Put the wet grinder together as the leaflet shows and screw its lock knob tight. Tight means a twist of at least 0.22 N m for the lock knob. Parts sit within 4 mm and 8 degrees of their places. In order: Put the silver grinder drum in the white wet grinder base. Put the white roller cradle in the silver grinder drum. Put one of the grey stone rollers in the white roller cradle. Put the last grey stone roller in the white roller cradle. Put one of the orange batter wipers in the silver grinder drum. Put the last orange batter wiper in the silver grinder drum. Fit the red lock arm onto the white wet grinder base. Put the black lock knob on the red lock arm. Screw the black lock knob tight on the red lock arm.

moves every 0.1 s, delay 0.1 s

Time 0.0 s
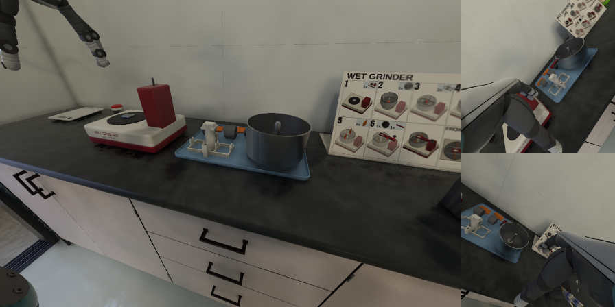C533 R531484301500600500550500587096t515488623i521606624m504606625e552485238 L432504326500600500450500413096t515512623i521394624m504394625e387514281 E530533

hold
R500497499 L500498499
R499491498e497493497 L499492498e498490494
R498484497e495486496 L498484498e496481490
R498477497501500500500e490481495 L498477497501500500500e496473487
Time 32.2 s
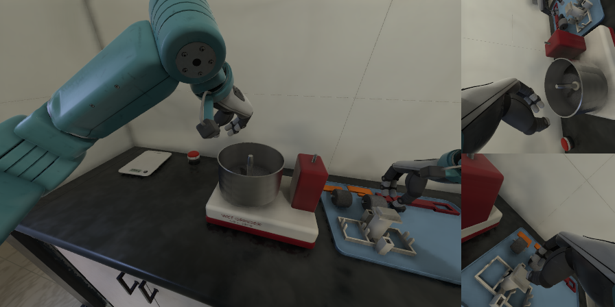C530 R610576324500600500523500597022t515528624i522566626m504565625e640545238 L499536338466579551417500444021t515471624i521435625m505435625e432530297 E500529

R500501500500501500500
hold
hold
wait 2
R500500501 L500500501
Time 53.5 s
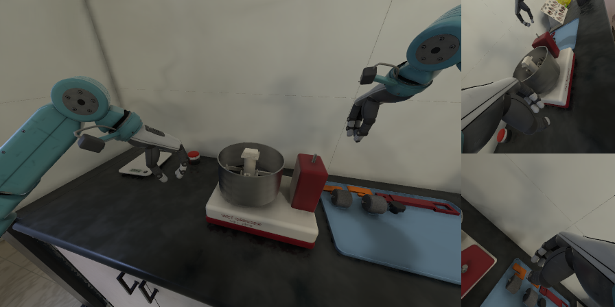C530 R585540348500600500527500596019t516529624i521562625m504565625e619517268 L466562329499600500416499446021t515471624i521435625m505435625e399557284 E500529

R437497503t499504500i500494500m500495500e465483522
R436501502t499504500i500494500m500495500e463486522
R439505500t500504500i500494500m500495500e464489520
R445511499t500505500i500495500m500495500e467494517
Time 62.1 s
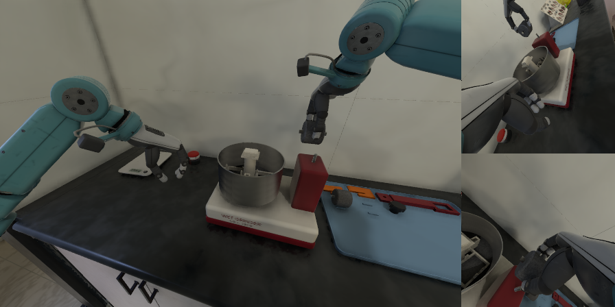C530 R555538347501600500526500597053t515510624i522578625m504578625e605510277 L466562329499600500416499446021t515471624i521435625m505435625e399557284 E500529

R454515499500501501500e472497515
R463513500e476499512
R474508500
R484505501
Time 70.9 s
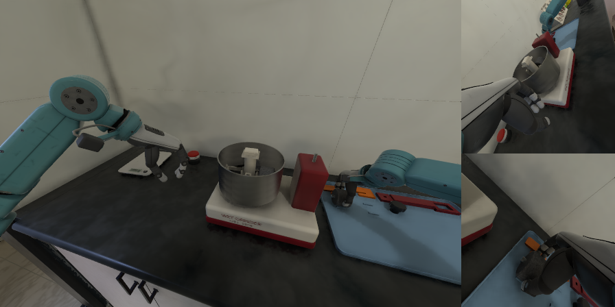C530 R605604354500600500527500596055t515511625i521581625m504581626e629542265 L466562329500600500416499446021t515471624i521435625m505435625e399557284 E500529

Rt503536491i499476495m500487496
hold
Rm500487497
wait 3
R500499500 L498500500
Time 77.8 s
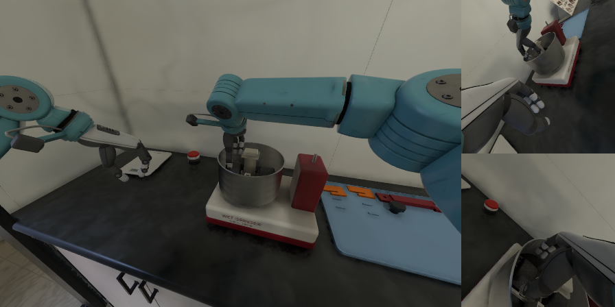C530 R506562355500600500529500596071t514503625i521589626m504589625e563515294 L441562329500600500422500437021t515471624i521435625m505435625e387557272 E500529

R537470495
R555482493e551489488
R565486491e558491484
R565484489e556495481
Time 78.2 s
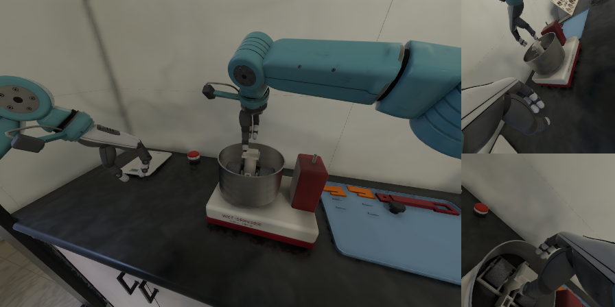C530 R520548353500600500528500596070t515504624i521589626m504589625e575509290 L441562329500600500422500437021t515471624i521435625m505435625e387557272 E500529

R564484489e553499479
R565488489e550503477
R566493491e547507475
R566500494e544513476 L500501500
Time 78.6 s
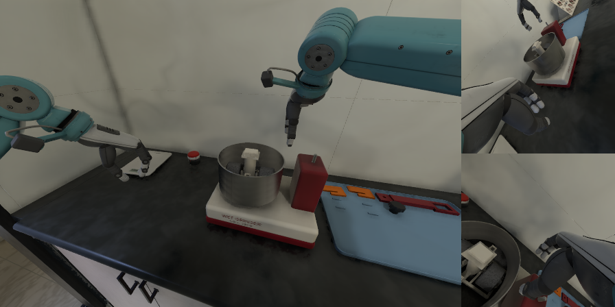C530 R548542349499600501528499596070t515504624i521589626m504589625e599509281 L441562329500600500422500437021t515471624i521435625m505435625e387557272 E500529

R561516502e538520481
R556532510e531525486
R551541515e525527489
R549542516e521526491
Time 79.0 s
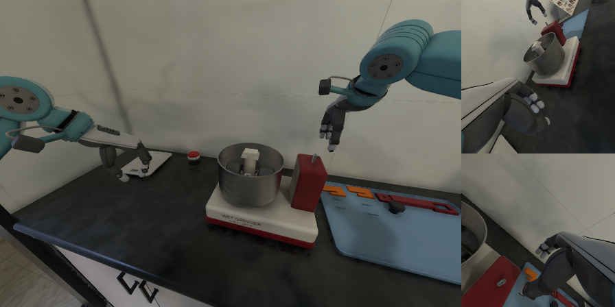C530 R574548350499600500528500596070t515504624i521589626m504589625e615517273 L441562329500600500422500437021t515471624i521435625m505435625e387557272 E500529

R549542515e519525491
R551543514e516523491
R551545514
R550545514
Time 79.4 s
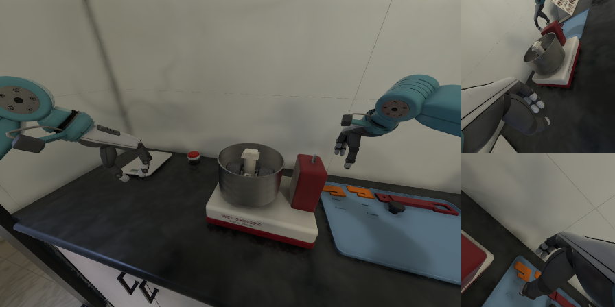C530 R596567357500600500528500596070t515504624i521589626m504589625e624528269 L441562329500600500422500437021t515471624i521435625m505435625e387558272 E500529

R549543514
R549541514
R546538515
R542535515
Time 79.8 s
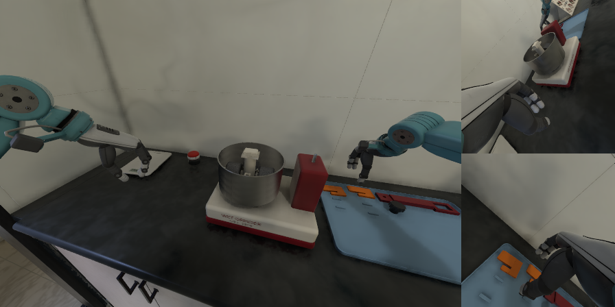C530 R617585363500600500528501596070t515504624i521589626m504589625e627537268 L441562329500600500422500437021t515471624i521435625m505435625e387557272 E500529

R534528512e494510511
R525521510
R516512507501501499500
R509508503
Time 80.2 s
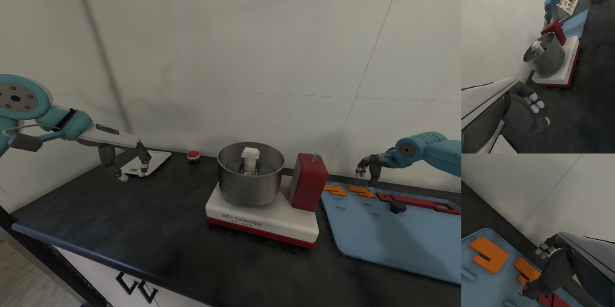C530 R632597367500600500528500596070t515504624i521589626m504589625e624541272 L441561329500600500422500437021t515471624i521435625m505435625e387557272 E500529

R505504501
hold
hold
hold
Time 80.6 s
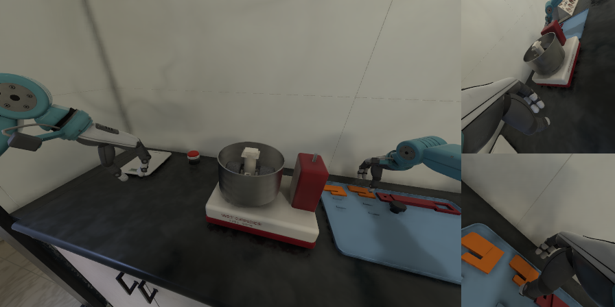C530 R635599368500600500529500596070t515504624i521589626m504589625e624543273 L441561329500600500422500437021t515471624i521435625m505435625e387557272 E500529

R499511499t500502500i500499500m500497500
R499521498t500505500i500497500m500495500
R499523498i500496500
R500518498t500504500m500496500
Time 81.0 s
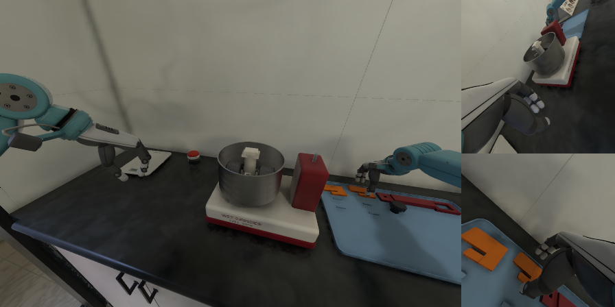C530 R634605368500600500529500596064t515507625i521587626m504586625e624545273 L441561329500600500422500437021t515471624i521435625m505435625e387557272 E500529

R499512497t500504500i500496500
R499508495t500502500i500499500
R499508494t500506500i500497500m500497500
R499508494i500496500
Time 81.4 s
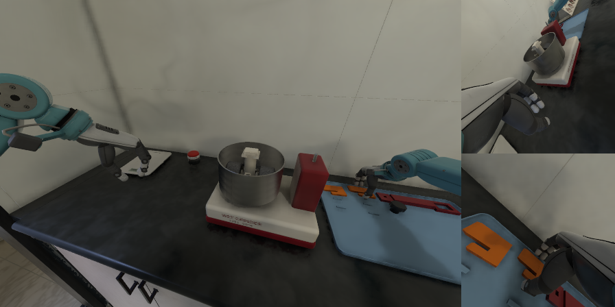C530 R634608367501600502529498596060t516511625i521586626m504586625e625546272 L441561329500600500422500437021t515471624i521435625m505435625e387557272 E500529

R499508495498500501500
Rt500503500i500495500m501494500
Ri500494500m501493500
Rt500502500
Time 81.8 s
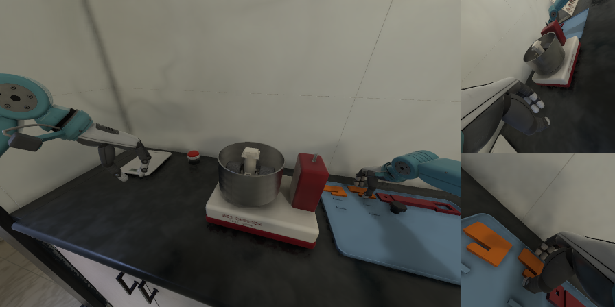C530 R634608367500600503529497596055t516516625i521586625m504586625e625546271 L441561329500600500422500437021t515471624i521435625m505435625e387557272 E500529

Rt499496500i500496500m500496501
hold
Ri501496500
R499506495t500498500m500496501
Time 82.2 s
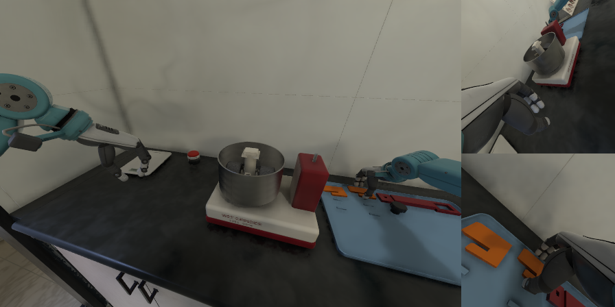C530 R634608367500600503529497596057t515513625i521585625m504585625e625546271 L441561329500600500422500437021t515471624i521435625m505435625e387557272 E500529

R499506494i500495500m500495500
Ri500494500m500494500
R500507496
Ri500494500m501494500
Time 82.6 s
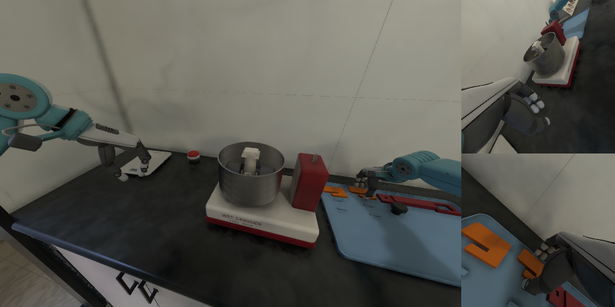C530 R634608366500600503529497596057t515512625i521584625m504584625e626546270 L441561329500600500422500437021t515471624i521435625m505435625e387557272 E500529

hold
hold
Ri500495499m500495500
hold
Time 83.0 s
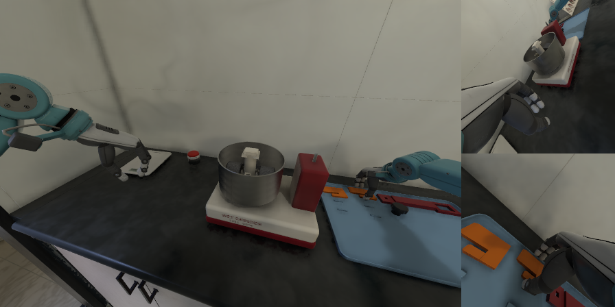C530 R634608366500600503529498596055t515512625i521582626m505582625e626546270 L441561329500600500422500437021t515471624i521435625m505435625e387557272 E500529

R500505499
R501505500
Ri499498500
R500506499m499498501
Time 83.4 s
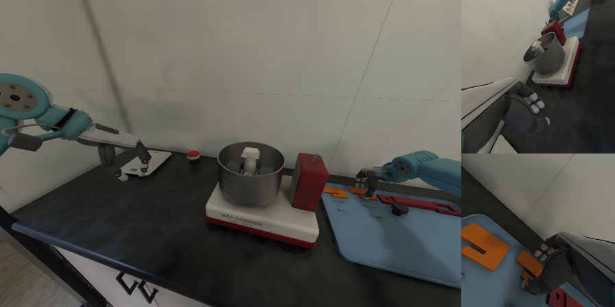C530 R634608366500600502529498596053t515512625i521579625m505580625e625546271 L441561329500600500422500437021t515471624i521435625m505435625e387557272 E500529

Ri499500501m499499501
hold
Ri500500501
R501502499m500499499
Ri501500500m500500499
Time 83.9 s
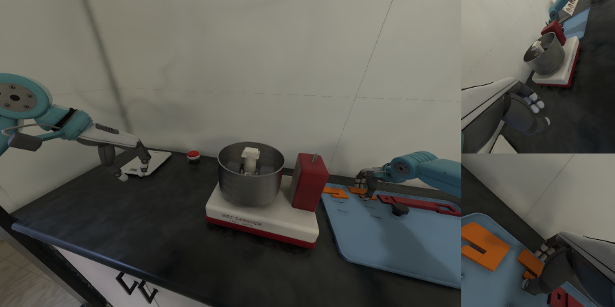C530 R634609366500600501529499596054t515512625i520580626m504581626e625547271 L441561329500600500422500437021t515471624i521435625m505435625e387557272 E500529

Rt500499500
Rt500504500i500495500m500499500
Rt500505500m500499500
Ri500500499
Rt500505500
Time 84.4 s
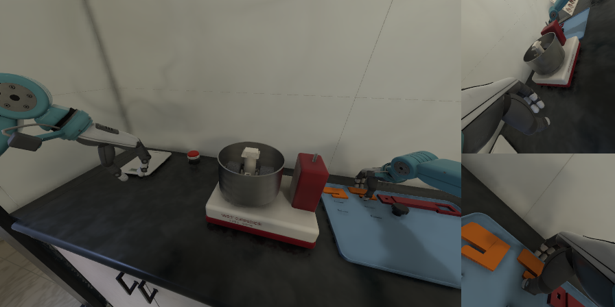C530 R634609366500600501529500596053t515513625i521580626m504581626e625547271 L441561329500600500422500437021t515471624i521435625m505435625e387557272 E500529

Rt500502500i500497500
R501502500t500504500i500494500m500498500
hold
Rt500502500i500497500m500499500
Rt500501500i500501500m500501500
R500501499t500499500i500502500
R501500500t500498500i500503500m500502500
R501498499t500497500i500503500m500503500
R499493496499500500500t500497500i500503500m500503500
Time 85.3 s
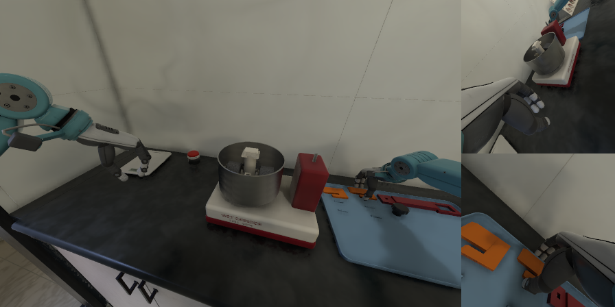C530 R634609366500600500529500596054t515513625i521582626m504582626e625547271 L441561329500600500422500437021t515471624i521435625m505435625e387557272 E500529

R497490491498500501500t500497500m500501500
R495493483496500501500
R493498479494500501500
R493499479494500502500e507493489
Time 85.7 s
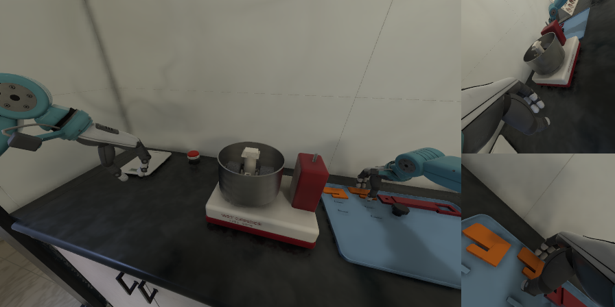C530 R633606362499600497529503596060t515510625i521584626m504586626e627545268 L441561329500600500422500437021t515471624i521435625m505435625e387557272 E500529

R494499485496500502500
R497501491
R499503495498500500500
hold
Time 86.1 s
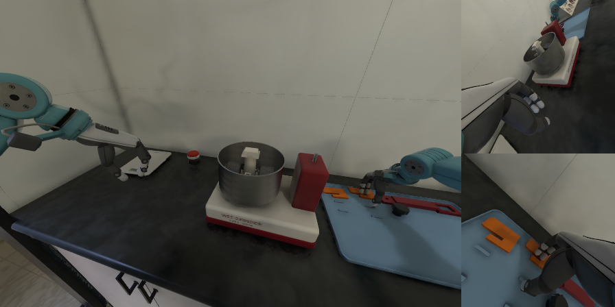C530 R631606355497600491529509595060t515510625i521584626m504584626e630543264 L441561329500600500422500437021t515471624i521435625m505435625e387557272 E500529

hold
R500502500m501500500
hold
R500502499
R499502497
R499501495i499499500
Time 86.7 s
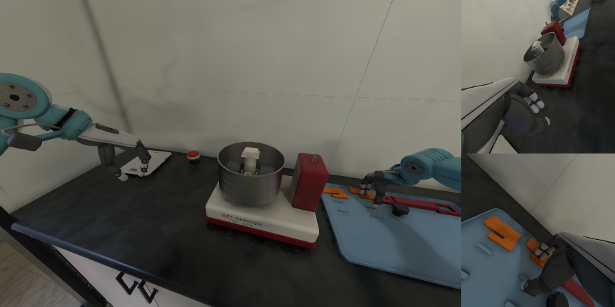C530 R630606354497600491529510595060t515509625i521585626m505584626e630543264 L441561329500600500422500437021t515471624i521435625m505435625e387557272 E500529

R499501493
R498501493
R498501493m499500500
R498501493i501500500
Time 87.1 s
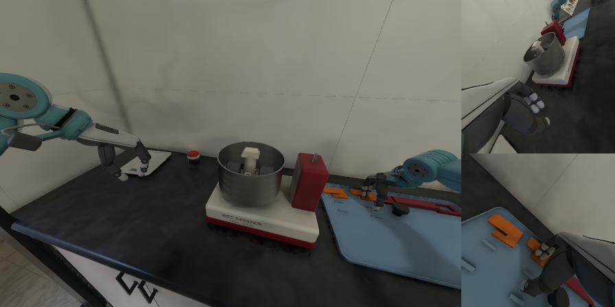C530 R630606352498600490529510595060t515509625i520584626m505584625e631543262 L441561329500600500422500437021t515471624i521435625m505435625e387557272 E500529

R498501494
R499501495
hold
hold
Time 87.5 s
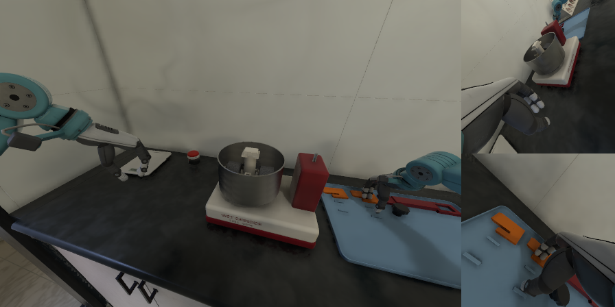C530 R629606349498600490529510595060t515509625i521584626m504585625e632543259 L441561329500600500422500437021t515471624i521435625m505435625e387557272 E500529

hold
R502499506502499500500
R504498512503499500500t500506500i500496500m500498500
R506499517504499499500t501515498i499490499m501495499
R507500519505498499500t501524496i499484498m501491498
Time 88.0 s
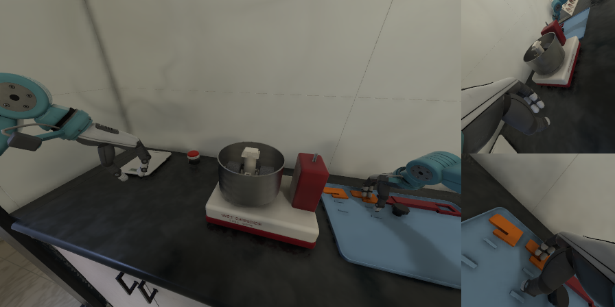C530 R630606352498600493528508596059t515510625i521583626m504584625e632544260 L441561329500600500422500437021t515471624i521435625m505435625e387557272 E500529

R507502518505498499500t500497500i500502500m500499500
R506503515505498499500t499489501
R503505510m500504501e495500507
R500508504
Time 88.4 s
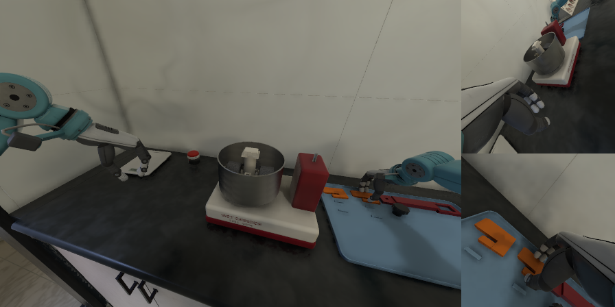C530 R633607359499600499526501597047t516518624i521579625m504580625e629545265 L441561329500600500422500437021t515471624i521435625m505435625e387557272 E500529

R499508500
R500507499
R501503500
hold
